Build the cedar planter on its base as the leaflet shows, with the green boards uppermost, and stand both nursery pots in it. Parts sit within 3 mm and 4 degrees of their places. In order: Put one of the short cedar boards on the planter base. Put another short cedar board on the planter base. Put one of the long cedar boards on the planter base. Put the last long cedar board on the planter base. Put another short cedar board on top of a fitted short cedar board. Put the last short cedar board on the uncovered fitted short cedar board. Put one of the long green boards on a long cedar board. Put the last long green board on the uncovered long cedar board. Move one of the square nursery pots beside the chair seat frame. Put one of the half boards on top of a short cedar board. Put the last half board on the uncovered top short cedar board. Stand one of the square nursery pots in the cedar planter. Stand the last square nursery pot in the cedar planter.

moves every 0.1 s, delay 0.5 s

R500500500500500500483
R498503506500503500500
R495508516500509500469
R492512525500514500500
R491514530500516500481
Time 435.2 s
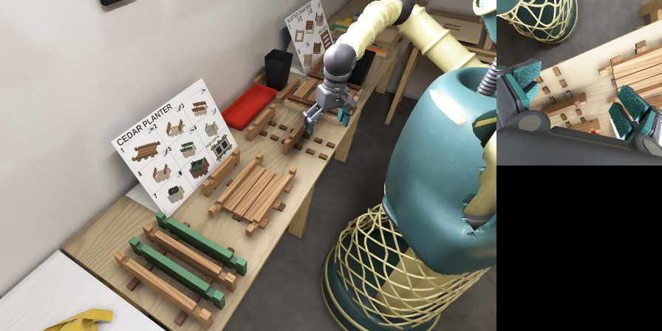C545 R561661455500600500405500467112e632603551

R492516533500517500500
R492517535500518500479
R492517535500519500500
R492516535500519500500
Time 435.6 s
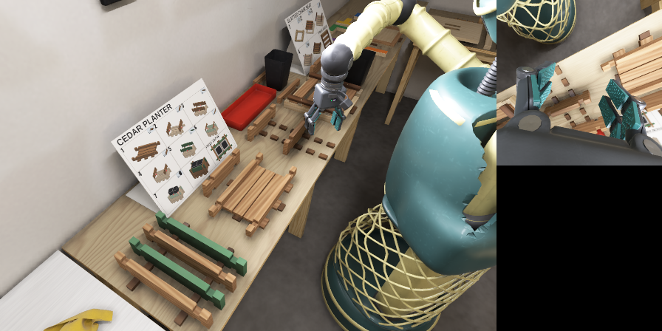C545 R559664459500600500403500476078e634603553

R491516534501518501500
R491516534501518501500
R491516533500518500500
R491516533500518500500
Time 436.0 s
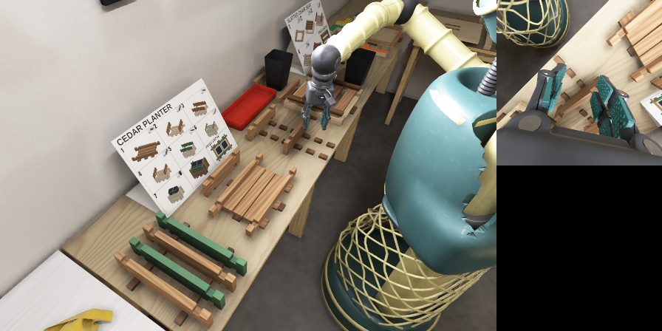C545 R555672476500600500400500507047e640605560

R493517530500516500500
R495518523501512500500
R496513514501508501500
R498505506
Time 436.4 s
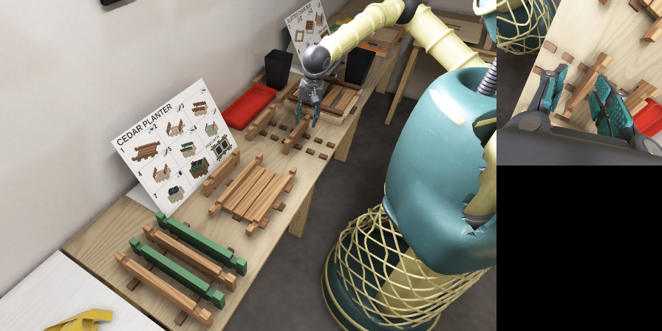C545 R551679491500600500406500534047e645607565

R500500501
hold
R500500499500500500492
R499506499
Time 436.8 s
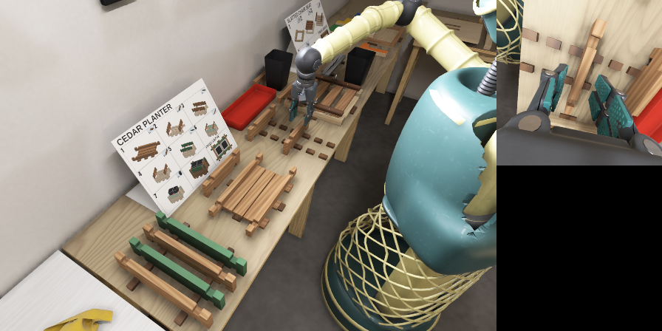C545 R548687501500600500414500552047e647609567

R498515498
R498523497
R498527497
R499524498
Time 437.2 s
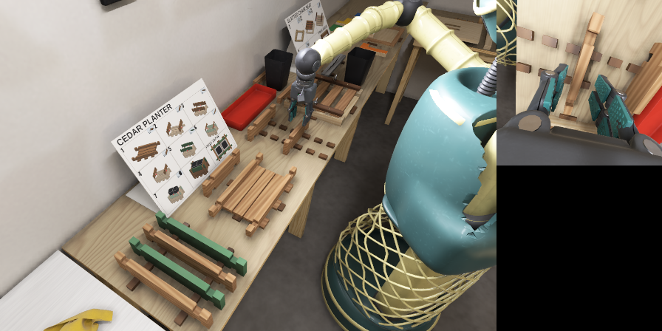C545 R548687502500600500415500552041e647609567

R500519498
R500511499
hold
hold
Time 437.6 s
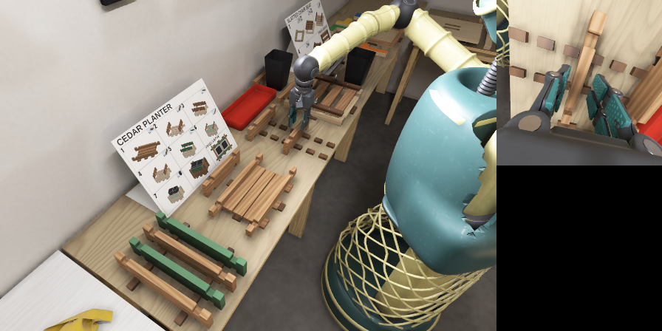C545 R548694501500600500415500552039e646612567

R500500500500500500461
R500500500
hold
hold
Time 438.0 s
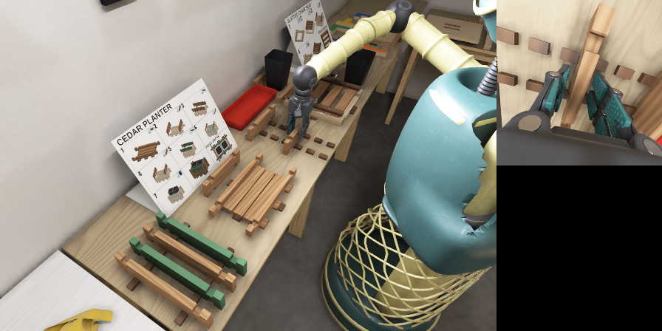C545 R547701500500600500415500552039e643616567

hold
hold
R500488499
R499476499
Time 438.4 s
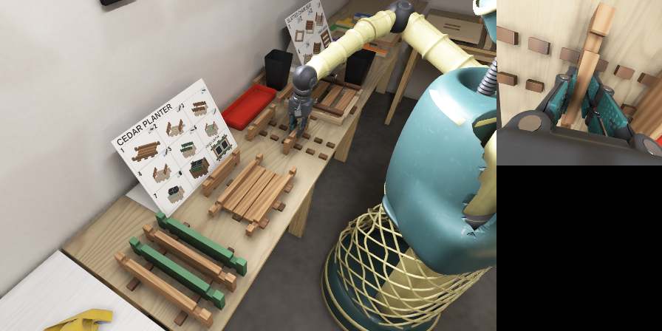C545 R547701500500600500415500552019e643616568

R499466499
R500460499
R500457499
R500459498
R499466498
